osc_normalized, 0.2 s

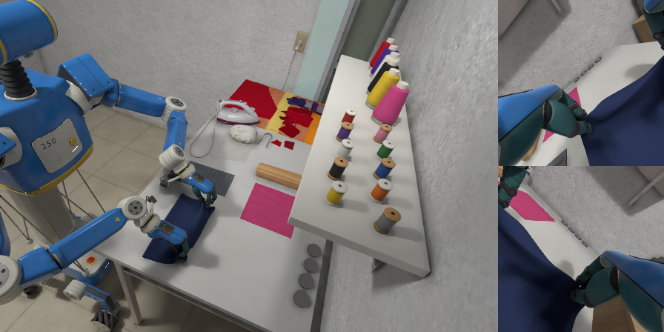R 621 -107 54, 24 0 -97, 97 0 24, 1, tips 14 35 125, 21 50 125, 4 52 126. L 625 103 64, 24 0 -97, -97 0 -24, 0, tips 15 -38 126, 22 -52 126, 4 -51 126. Base. Camera 844 -543 917, -10 73 -68, 94 29 16

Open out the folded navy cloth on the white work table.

[-0.087, 0.002, 0.127, -0.007, 0.043, 0.000, 0.99, 0.000, 0.000, 0.000, 0.000, 0.000, 0.000, 0.000, 0.000, 0.000, -0.081, -0.011, 0.116, -0.006, 0.043, 0.014, 1.00, 0.000, 0.000, 0.000, 0.000, 0.000, 0.000, 0.000, 0.000, 0.000, 0.000, 0.000, 0.000]
